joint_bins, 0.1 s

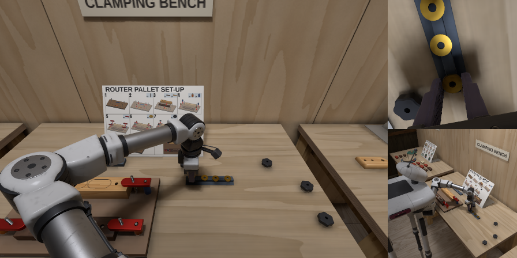R joints -56 98 96 111 85 82 37, 708 8 32, 1 0 -100, -100 2 -1, 25. Torso joints 555. Base. Head 0 37. Camera 257 0 581, 80 0 -60, 0 -100 0

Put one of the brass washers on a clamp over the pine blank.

127 132 122 127 122 132 129 1 128 128 128 128 128 128
